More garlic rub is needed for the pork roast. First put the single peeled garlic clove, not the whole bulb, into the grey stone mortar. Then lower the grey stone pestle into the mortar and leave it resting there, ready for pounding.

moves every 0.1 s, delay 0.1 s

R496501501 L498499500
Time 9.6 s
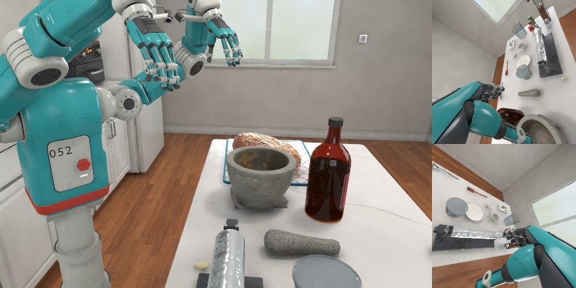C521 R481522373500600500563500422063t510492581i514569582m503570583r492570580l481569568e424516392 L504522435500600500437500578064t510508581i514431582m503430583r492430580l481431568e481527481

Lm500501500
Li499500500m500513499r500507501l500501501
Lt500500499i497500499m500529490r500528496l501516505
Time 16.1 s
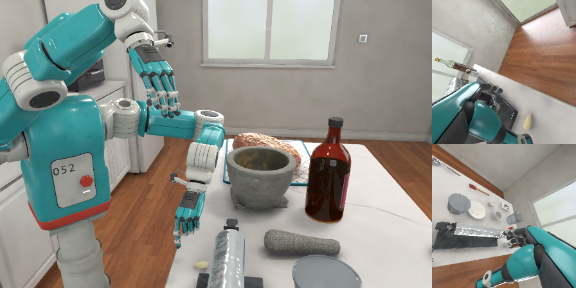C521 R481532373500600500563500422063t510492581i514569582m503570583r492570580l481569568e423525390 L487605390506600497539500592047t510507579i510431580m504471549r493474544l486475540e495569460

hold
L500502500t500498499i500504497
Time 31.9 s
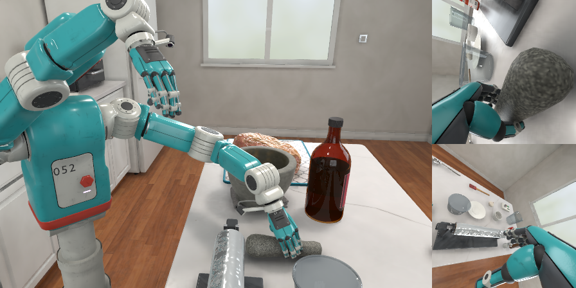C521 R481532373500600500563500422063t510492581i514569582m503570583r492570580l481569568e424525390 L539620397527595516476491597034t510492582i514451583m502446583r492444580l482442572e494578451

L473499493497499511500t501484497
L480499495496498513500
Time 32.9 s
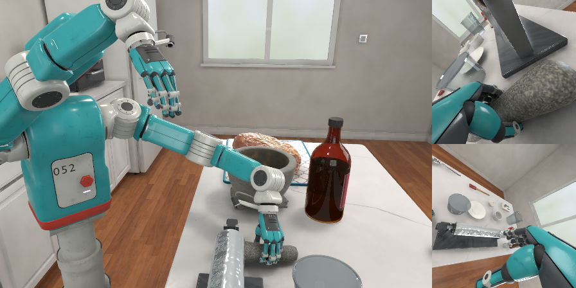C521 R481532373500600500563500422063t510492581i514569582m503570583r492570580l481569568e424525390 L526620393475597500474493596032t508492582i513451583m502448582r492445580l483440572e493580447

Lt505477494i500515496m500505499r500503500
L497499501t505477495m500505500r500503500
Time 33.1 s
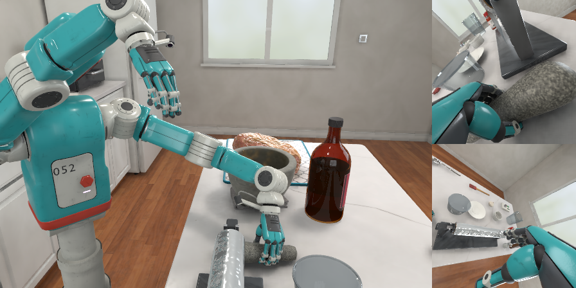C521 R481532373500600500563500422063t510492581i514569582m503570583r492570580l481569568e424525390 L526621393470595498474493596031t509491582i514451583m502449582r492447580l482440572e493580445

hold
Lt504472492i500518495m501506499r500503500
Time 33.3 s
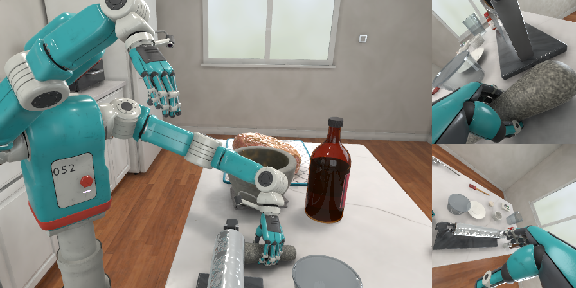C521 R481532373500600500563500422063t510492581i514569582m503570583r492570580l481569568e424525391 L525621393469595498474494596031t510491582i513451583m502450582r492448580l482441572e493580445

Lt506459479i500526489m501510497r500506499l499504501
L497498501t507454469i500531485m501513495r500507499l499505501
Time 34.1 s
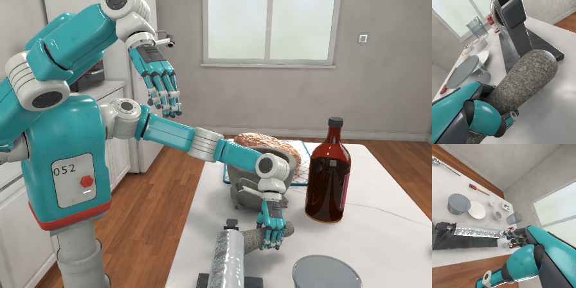C521 R481532373500600500563500422063t510492581i514569582m503570583r492570580l481569568e423525391 L526611396470595498474493596013t514479580i513452582m503460581r492458579l481446573e494576450

L505452530501499492500t503465473r500503500l501502500
L506454532501499488500r501503500l500502500
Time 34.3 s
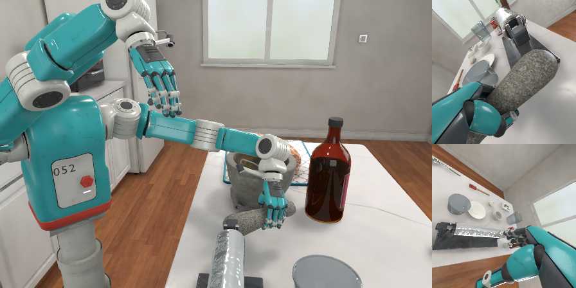C521 R481532373500600500563500422063t510492581i514569582m503570583r492570580l481569568e424525391 L528602402474596499474494596013t514479580i513452582m503460581r492461578l482448573e495572456

L505455534502499486500
L503456534502498486500t503465473r500504499
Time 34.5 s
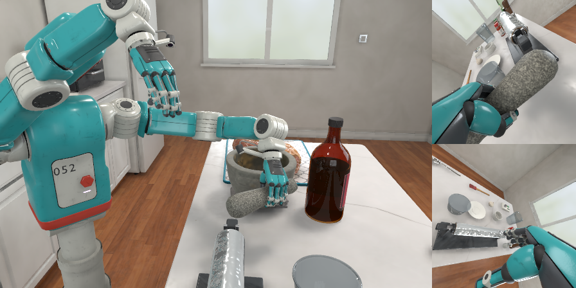C521 R481532373500600500563500422063t510492581i514569582m503570583r492570580l481569568e423525390 L530592408482598500472495596013t513479580i513452582m503460581r492461579l482448573e495567462

L502457534502498486500
L502459534501499486500t502465473i499536479r500504498l500502500
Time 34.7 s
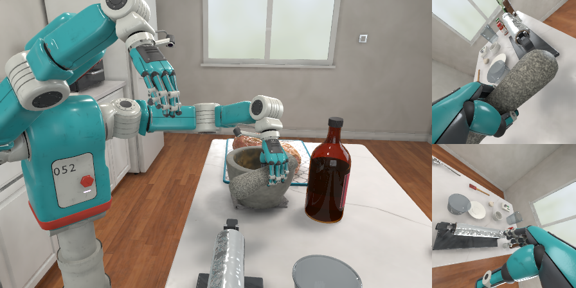C521 R481532373500600500563500422063t510492581i514569582m503570583r492570580l481569568e423525390 L531583415492600501471497596013t513479580i513453582m503460581r492462579l482449573e494564468

L504463537501499486500
L505468540502499486500
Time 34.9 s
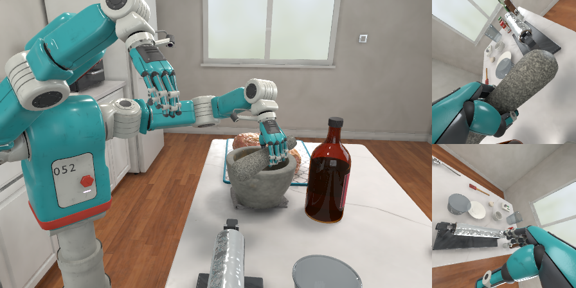C521 R481532373500600500563500422063t510492581i514569582m503570583r492570580l481569568e423525390 L533575423503600502470499595012t513479580i513453582m503460581r492462579l482449573e492561472

L506479545502499485500t503465474i499536480m500505498l500503500
L507489549502499485500
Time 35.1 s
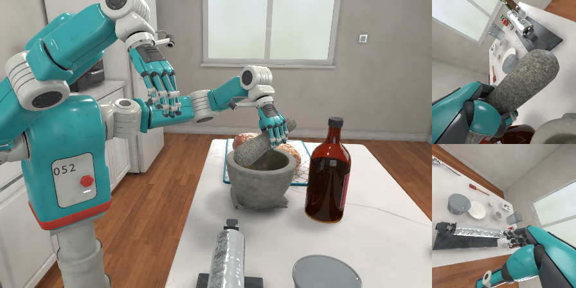C521 R481532373500600500563500422063t510492581i514569582m503570583r492570580l481569568e423525390 L535568431513599503469501595012t512478580i513453581m503460581r492462578l482449572e490558477

L507495552502499486500
L507497550502498487500
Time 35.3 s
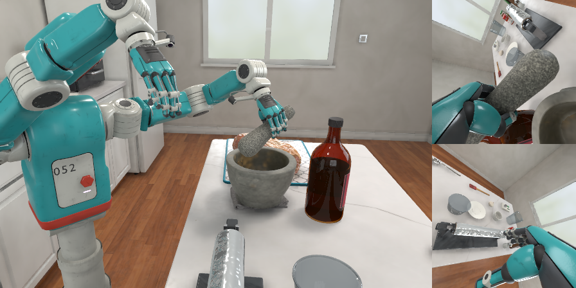C521 R481532373500600500563500422063t510492581i514569582m503570583r492570580l481569568e423525390 L537566441524597505469503595012t512478580i513453581m502460581r492462578l483450572e485555484

L506499541501498489500
L504499529501499492500t502465475i498536480m501504499l499504500
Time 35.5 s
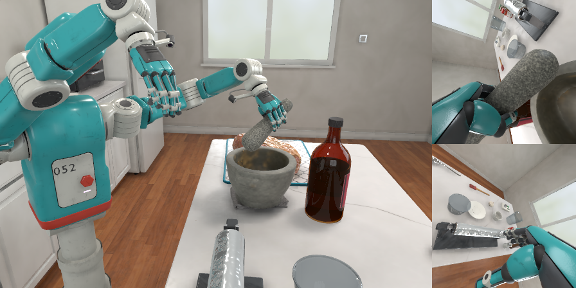C521 R481532373500600500563500422063t510492581i514569582m503570583r492570580l481569568e423525390 L539566452534594507468505595012t512478580i513453581m502461581r492463578l483450572e480553490

L501499515
L498498504500500499500
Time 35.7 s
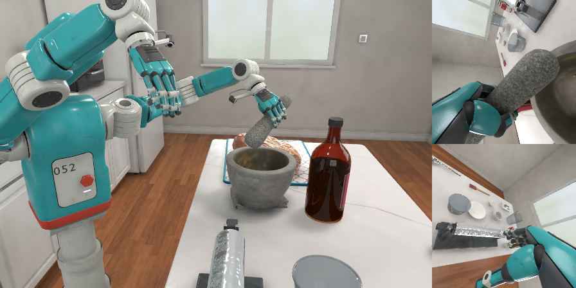C521 R481532373500600500563500422063t510492581i514569582m503570583r492570580l481569568e424525390 L541566459540591507467506594012t512478580i514453581m502461581r492463578l482450572e477552492

Lm500504498r501504499l500504499
hold
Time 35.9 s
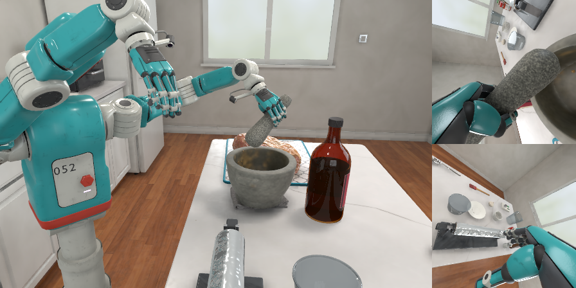C521 R481532373500600500563500422063t510492581i514569582m503570583r492570580l481569568e424525390 L541566460541591508468507594012t511478580i514453581m503461581r492462578l482451572e476552493

Ll500504500
hold
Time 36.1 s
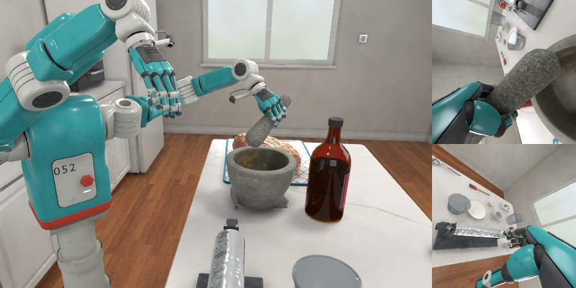C521 R481532373500600500563500422063t510492581i514569582m503570583r492570580l481569568e424525390 L541566460541591508468507594012t511478580i514453581m503461581r493462578l483453571e476552493

L498499500r500505498l499504500
hold
L498499499
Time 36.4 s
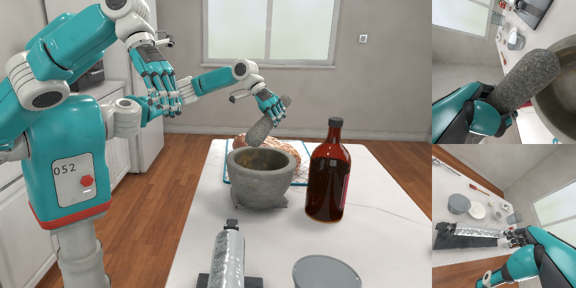C521 R481532373500600500563500422063t510492581i514569582m503570583r492570580l481569568e424525390 L541566460541591508467507594012t511479580i514453581m502461581r493462578l482453572e476552493

hold
hold
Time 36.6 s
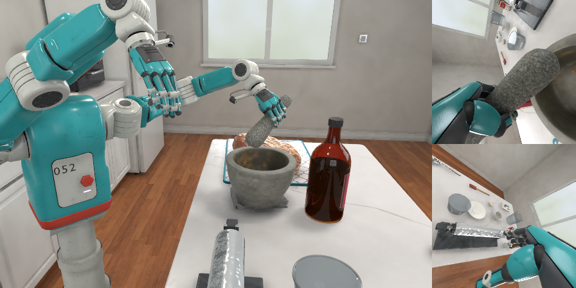C521 R481532373500600500563500422063t510492581i514569582m503570583r492570580l481569568e424525390 L542566460541591508467507594012t511479580i514453581m502461581r492463578l482454571e476552493

hold
L498507504498500501500
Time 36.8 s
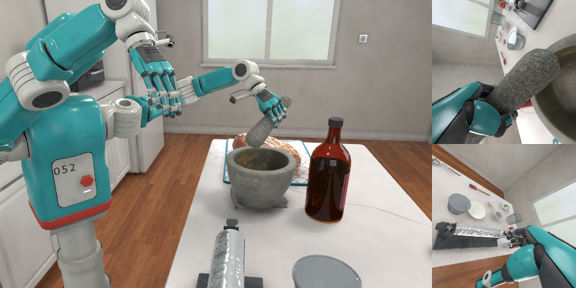C521 R481532373500600500563500422063t510492581i514569582m503570583r492570580l481569568e424525390 L542566460541591508467507594012t511479580i514453581m502461581r492463578l482455571e476552493

L499518508497501502500r500506497l500503500
L500528510496501503500
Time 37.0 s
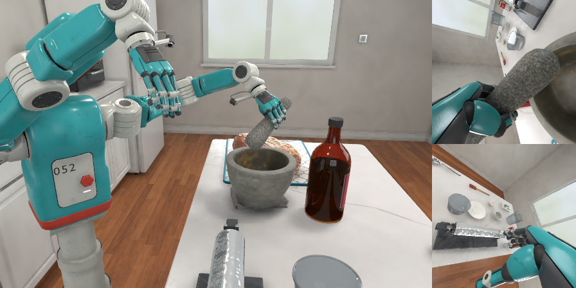C521 R481532373500600500563500422063t510492581i514569582m503570583r492570580l481569568e424525390 L542569461540591506468508594012t511479580i514453581m502461581r492463578l482455571e476552493

L501535510496501503500
L499538508497500503500
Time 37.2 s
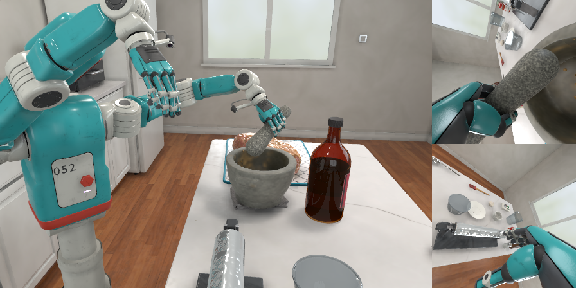C521 R481532373500600500563500422063t510492581i514569582m503570583r492570580l481569568e424525390 L542576463538592503468510594012t511479580i514453581m502461581r492464577l482455571e475553494

L497537504
L497531501499500501500
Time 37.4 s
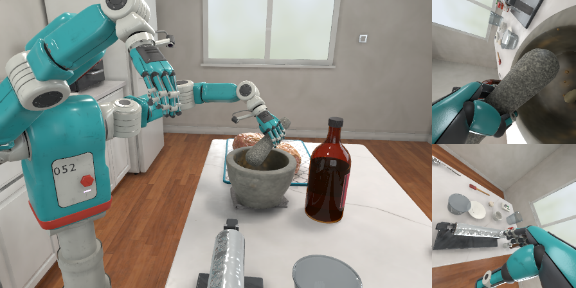C521 R481532373500600500563500422063t510492581i514569582m503570583r492570580l481569568e424525390 L543585465536593502468511594012t511479580i514453581m502461581r492464577l482455571e475554494

L497524500
L497516500
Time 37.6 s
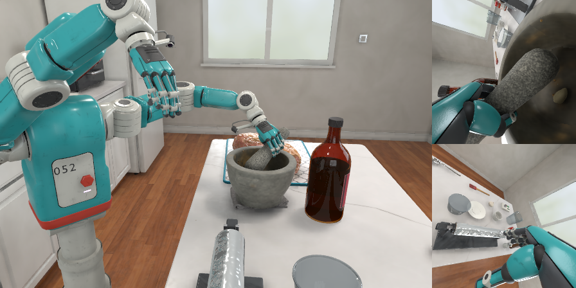C521 R481532373500600500563500422063t510492581i514569582m503570583r492570580l481569568e424525390 L543592465536593501468511594011t511479580i514453581m502461581r492464577l482455571e474556495

L497510500
hold
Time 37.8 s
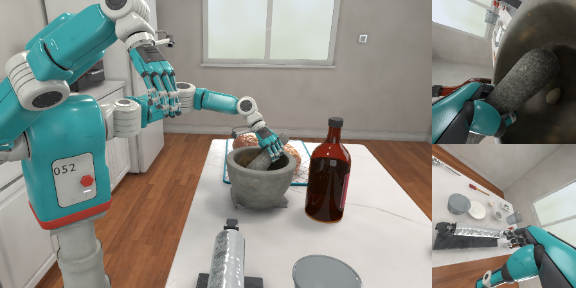C521 R481532373500600500563500422063t510492581i514569582m503570583r492570580l481569568e424525390 L543595465536593501468511594011t511479580i514453581m502461581r492464577l482455571e475557495

L497499499
Lm501503499r501505498
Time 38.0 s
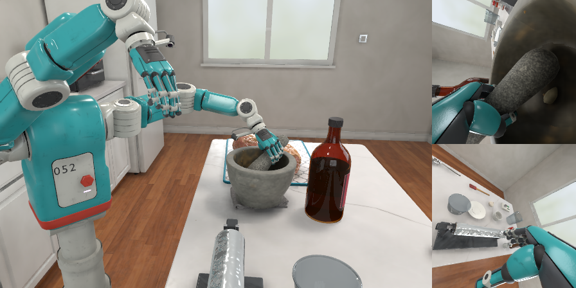C521 R481532373500600500563500422063t510492581i514569582m503570583r492570580l481569568e424525390 L543596465536593501468511594011t511479580i514453581m502461581r492464577l482455571e475557495

hold
hold
hold
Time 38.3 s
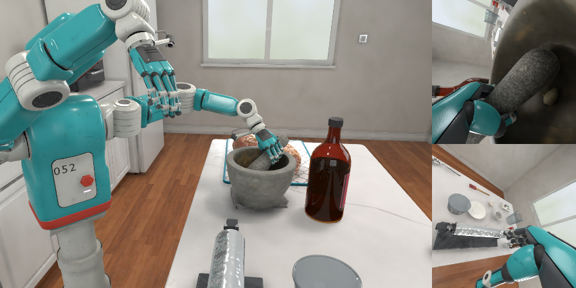C521 R481532373500600500563500422063t510492581i514569582m503570583r492570580l481569568e424525390 L542596465536593501468511594012t511479580i514454581m503461581r492464577l482455571e475557495

L498497500
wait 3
L498498500
L498501500
